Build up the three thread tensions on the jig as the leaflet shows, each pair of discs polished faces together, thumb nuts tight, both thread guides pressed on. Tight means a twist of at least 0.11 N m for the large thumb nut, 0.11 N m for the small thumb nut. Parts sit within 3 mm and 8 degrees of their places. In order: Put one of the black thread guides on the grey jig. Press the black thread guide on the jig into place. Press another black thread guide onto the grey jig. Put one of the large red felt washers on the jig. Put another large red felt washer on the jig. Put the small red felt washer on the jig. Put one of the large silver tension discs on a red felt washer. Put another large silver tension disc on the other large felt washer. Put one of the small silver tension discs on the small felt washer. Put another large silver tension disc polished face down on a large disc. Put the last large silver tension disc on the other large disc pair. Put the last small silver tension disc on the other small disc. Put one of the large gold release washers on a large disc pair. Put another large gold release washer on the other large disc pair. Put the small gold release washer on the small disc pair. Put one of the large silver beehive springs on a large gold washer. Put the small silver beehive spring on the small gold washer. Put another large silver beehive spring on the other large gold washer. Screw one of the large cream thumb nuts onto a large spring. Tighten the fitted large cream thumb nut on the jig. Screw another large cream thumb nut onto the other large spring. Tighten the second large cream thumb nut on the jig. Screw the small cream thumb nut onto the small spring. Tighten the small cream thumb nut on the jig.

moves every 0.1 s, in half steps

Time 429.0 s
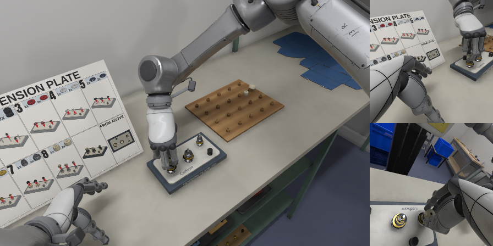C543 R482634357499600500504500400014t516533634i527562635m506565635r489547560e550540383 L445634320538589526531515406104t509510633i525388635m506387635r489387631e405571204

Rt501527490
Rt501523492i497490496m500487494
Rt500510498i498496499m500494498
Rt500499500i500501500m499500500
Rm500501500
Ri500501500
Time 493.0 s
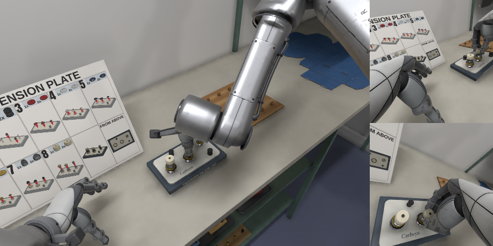C543 R494634367501600500502500600017t516532634i526565635m507566635r489546560e555531382 L445634320537589526531515406104t509510633i525388635m506387635r489387631e405572204

R501498496500546500500t498506498
R503498497500534500500t498506499
R503498497500520500500t498506499
Rt498506499
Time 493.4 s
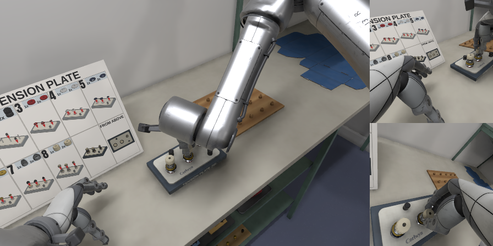C543 R494633367501600500523499597017t516533634i526566635m507566635r489546560e550532380 L445634320538589526531515406104t509510633i525388635m506387635r489387631e405572204

Rt498506499
Rt498506498
Rt498505499i499495499
Rt499502499i499498499m500498499
Rt500499500i500500499m500501500
Ri500501500
Rt500499500
Rt500499500i500501500m500501500
Rt500497500i499501500m500502500
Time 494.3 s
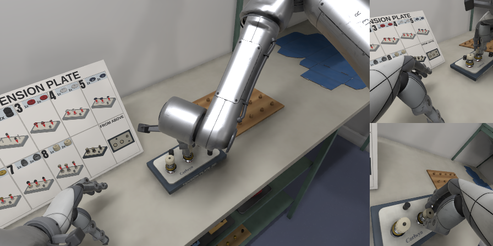C543 R494633367501600500523499597021t515531634i527569636m507568636r489546560e549532380 L445634320538589526531515406104t509510633i525388635m506387635r489387631e405572204

Rt499494500i499506499m500507499r500499502
Rt499493500i499509499m500510499r500498505
Rt499496500i499509499m500507500r500499506
Ri500503500m500502500r500499506
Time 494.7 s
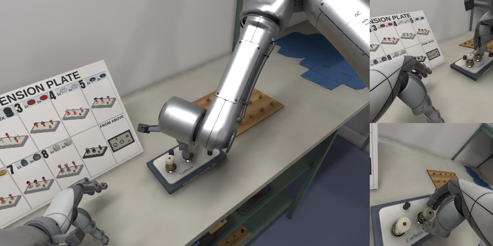C543 R494633367501600500523500597036t514525634i526577635m507577635r489545565e549532380 L445634320538589526531515406104t509510633i525388635m506387635r489387631e405572204

R502500500500486500500m500499501r500499506
R502500500500466500500
R504500499500444500500r500499503e539502517
R504500499500424500500
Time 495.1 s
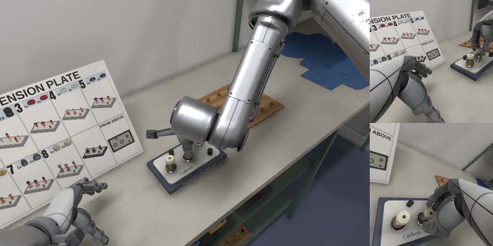C543 R494634367501600501494499600035t514525634i526576635m507576636r489543571e553532382 L445634320538589526531515406104t509510633i525388635m506387635r489387631e405572204

R502500499500412500500e577508531
R504500501498410501500
R504498501498410501500e596512527
R504498501500410502500
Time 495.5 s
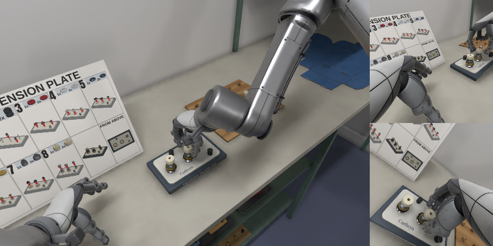C543 R494634367502600501442500582035t514525634i526576635m507576636r489543571e570533387 L445634320538589526531515406104t509510633i525388635m506387635r489387631e405571204

R504498499500410502500e589508513
R504500501498410501500
R502498500498408501500e560494500
R502498500498410501500
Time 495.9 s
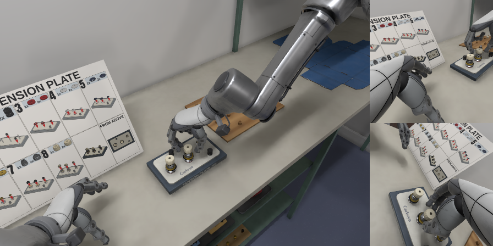C543 R493634367501600502405500530035t514525634i526576635m507576636r489543571e585533388 L445634320537589526531515406104t509510633i525388635m506387635r489387631e405571204

R502498499498410501500
R502498499498410501500
R502496500498410501500
R502496500498410500500e427462477
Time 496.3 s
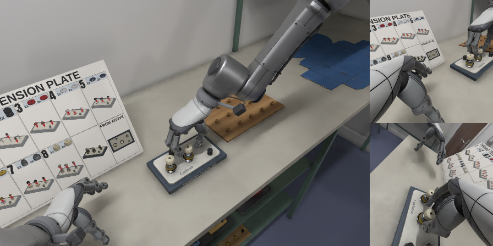C543 R494634367499600502406500467035t514525634i526576635m507576636r489543571e582526385 L446634320537589526531515406104t509510633i525388635m506387635r489387631e405571204

R502496500498410500500
R502498500499410498500e431510496
R500498498499410498500e444538509
R504500499499410498500e453560518
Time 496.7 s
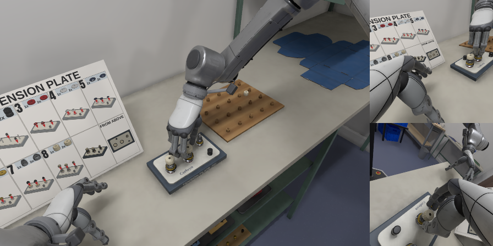C543 R494633366498600501451500413035t514525634i526576635m507576636r489543571e570526384 L445634320537589526531515406104t509510633i525388635m506387635r489387631e405571204

R504500501499410498500e454570520
R502498500499410498500e451576517
R500498500500410498500e442568509
R500500500500410498500
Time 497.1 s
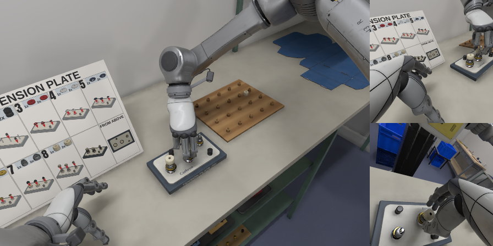C543 R494634366498600500506500400035t514525634i526576635m507576636r489543571e562540387 L445634320537589526531515406104t509510633i525388635m506387635r489387631e405571204

R500498498500410498500
R501498496501410496500
R501498496502424499500
R501498496502444499500
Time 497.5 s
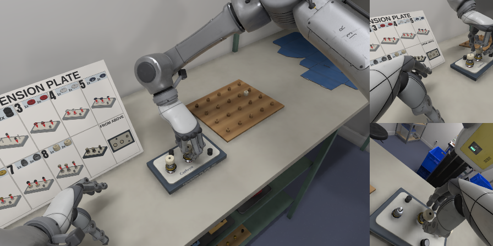C543 R494634366498600499565501424035t514525634i526576635m507576636r489543571e549542384 L445634320538589526531515406104t509510633i525388635m506387635r489387631e405571204

R502498499500466498500
hold
hold
Ri500501500m500498499
Rt500503500i500497500m500495499
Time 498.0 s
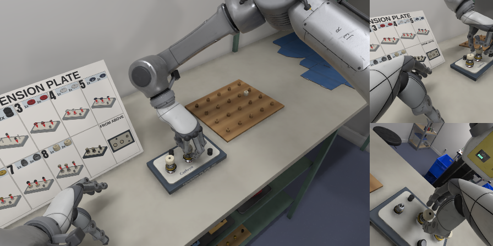C543 R494633366499600499573500431035t514525634i526576635m507576636r489543571e546542382 L445634320538589526531515406104t509510633i525388635m506387635r489387631e405571204

Rt501504501m500494500
Rt501504500i500496500
Rt501504500i500496500m500496500
Rt501505500m500495500
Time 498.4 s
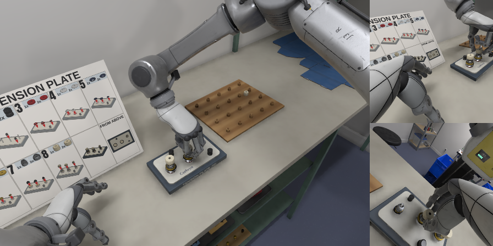C543 R494633366499600499573500431027t515529634i526573635m507570635r489543571e546542382 L445634320538589526531515406104t509510633i525388635m506387635r489387631e405571204

Ri500496500m500495500
Rt500499500i500496500m500495500
Rm499500500
Ri500496500
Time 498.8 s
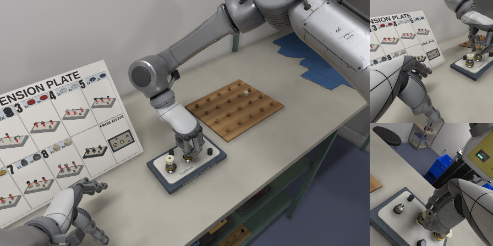C543 R494633366499600499573500431022t515529634i526568635m507566636r489543571e546542382 L445634320538589526531515406104t509510633i525388635m506387635r489387631e405571204

Ri500496500m500501499
R502500500500508500500
R500500498500520500500t500503500i499500500m500498500
R502500499500536500500t501506499i499499499m500497499r500501498
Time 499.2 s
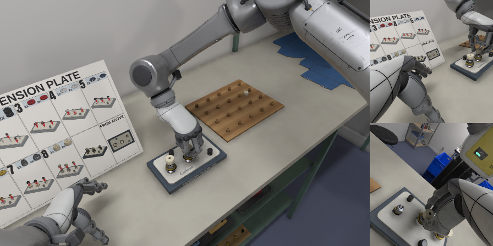C543 R494634366500600499568500427021t515529634i526566635m507567635r489543571e546542383 L445634320538589526531515406104t509510633i525388635m506387635r489387631e405571204

R502498500500548500500r500500497
R502498500500554502500i499497499m500497499r500500497e536500515
R502498499500556502500t500505499r500500497
R504496499500556502500t500505499r500501497
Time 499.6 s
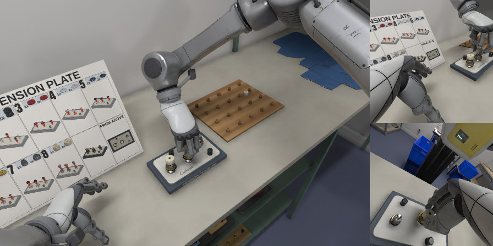C543 R494634366499600500538500407019t515531634i526566635m507566635r489543568e554542385 L445634320538589526531515406104t509510633i525388635m506387635r489387631e405571204

R504498499500556502500t500506499m500497499
R504498499500554500500t500507498i500497499r500501497
R504498499500554500500t500508498i500496499
R504498499500556502500t500509498m500496499r500501497
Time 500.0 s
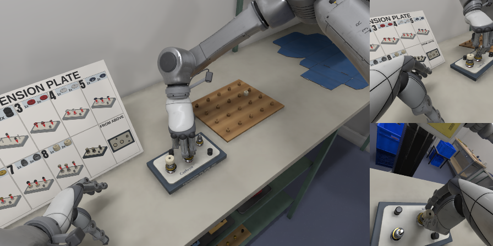C543 R494634366500600500499500400018t515531634i526566635m507565635r489545564e563541388 L445634320538589526531515406104t509510633i525388635m506387635r489387631e405571204

R504498501500556502500t500509498r500501497
R504498501500556502500t500509498
R504498499500556502500t500508498r500501498e542488504
R504498499500556502500t500508498
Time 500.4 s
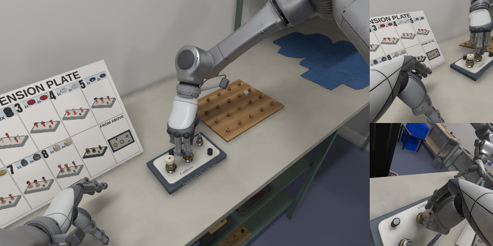C543 R493634366499600500460500409018t515532634i526566635m507565636r489546561e573539390 L445634320538589526531515406104t509510633i525388635m506387635r489387631e405571204

R504498499500554502500t500508498
R504498499500554500500t500508498
R504498499500556500500t500508498
R504498499500556502500t500508498
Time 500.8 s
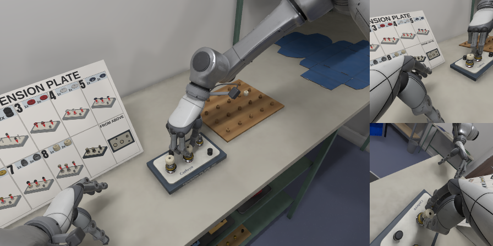C543 R493634367500600500427500431017t515532634i526566635m507565636r489546560e581535389 L445634320538589526531515406104t509510633i525388635m506387635r489387631e405571204

R504498499501556502500t500508498
R504500499502554500500t500508498m500495498
R504500499500554500500t500507498
R505498497500554500500t500507498
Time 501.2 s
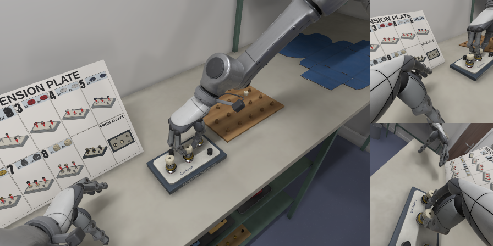C543 R493634367500600501406500465017t516532634i526566635m507565636r489546560e584530387 L445634320538589526531515406104t509510633i525388635m506387635r489387631e405571204

R505498497502556500500t500507498
R503498497502556500500t500507499
R501496496500554500500t500507499
R501496496500554500500t500507498e471478485
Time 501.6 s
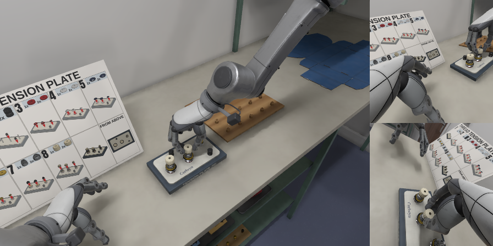C543 R493634367500600501400500499017t515532634i526566635m507565636r489546560e580522384 L445634320538589526531515406104t509510633i525388635m506387635r489387631e405571204

R503498497502554500500t500508498e474490490
R503498497502556499500t500508498e476500496
R503498497502556499500t500508498e477510503
R503498497502554499500t500508498e477520509
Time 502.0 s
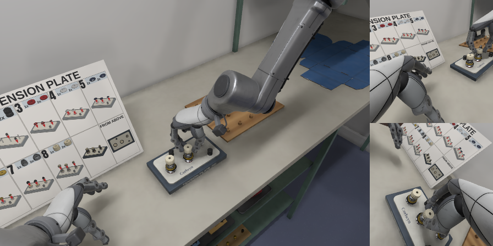C543 R493634367500600500410500543017t515532634i526566635m507565635r489546560e576522383 L445634320537589526531515406104t509510633i525388635m506387635r489387631e405571204

R503498497502554500500t500508498e475526511
R503498497502554500500t500508498e472532512
R503498497502556500500t500508498e469536511
R501498496500556498500t500507498
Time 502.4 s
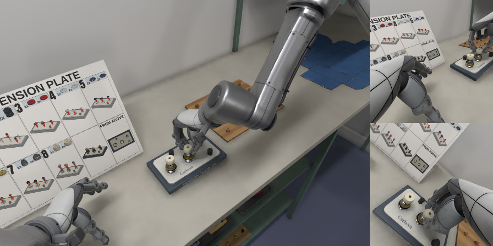C543 R494634367500600501433500575017t516532634i526566635m507565635r489546560e572528385 L445634320537589526531515406104t509510633i525388635m506387635r489387631e405571204

R501498496500554498500t500507498
R501498496502554499500t499507498m499496498e448514494
R501498496502556500500t499507498e453526499
R501498496500556500500t499507498
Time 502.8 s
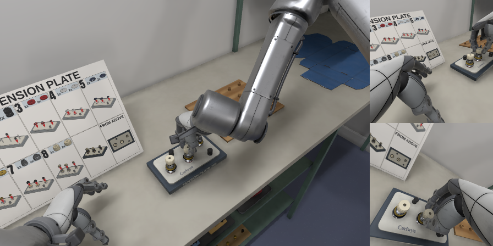C543 R494634367501600500463500593017t516532634i526566635m507565635r489546560e562531384 L445634320538589526531515406104t509510633i525388635m506387635r489387631e405571204

R501498496500554500500t499507498
R501498496500554498500t499507498
R501498496500554498500t499507498
R501498496500546498500t499507498e455498481
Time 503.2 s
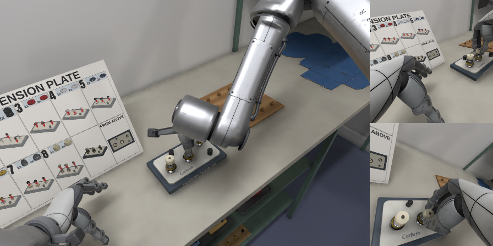C543 R494634367501600500501500600017t516532634i526566635m506565635r489546560e553532382 L445634320538589526531515406104t509510633i525388635m506387635r489387631e405571204

R501498496500536498500t499507498
R500498498500520500500t499507499
R502498499500508500500t499507499
Rt499506499
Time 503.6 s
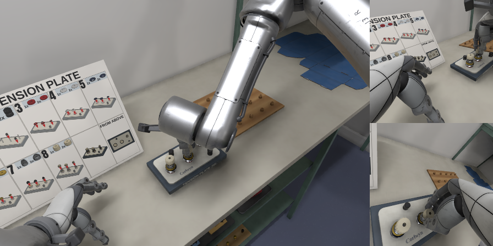C543 R494634367501600500523500597017t516532634i526566635m506565635r489546560e549531380 L445634320538589526531515406104t509510633i525388635m506387635r489387631e405571204

Rt499504499i499496499m500497499
Rt499504499i499497499r500500501
Rt499502500i499498500m500499500
Rt500501500i500500499m500500499r500500499
Rt500499500i500501500m500501500r500500499
hold
R502498499t500499500i500501500m500501500
Rt500498500i500502500m500502500
Rt499495500i500507500m500507500r500499502
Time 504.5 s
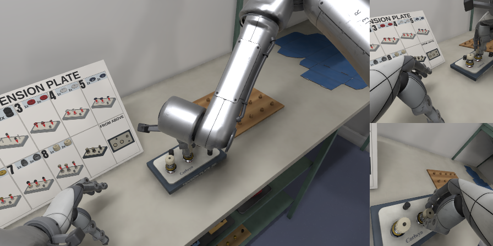C543 R494634367501600500523500597021t515531634i527569635m506567635r489546560e549531380 L445634320538589526531515406104t509510633i525388635m506387635r489387631e405571204

Rt499493500i499509500m500511500r500499505
Rt499496500i499506500m500508500r500497507
Ri499502500r500498507
Rm501500500r500499506
